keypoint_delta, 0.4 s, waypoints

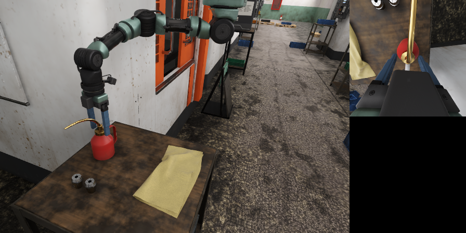R -240 414 597, 0 100 0, -84 0 55, 60. Camera 1412, 3 51 86, 100 -5 0

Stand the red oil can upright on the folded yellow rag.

R500509500500500500500500500
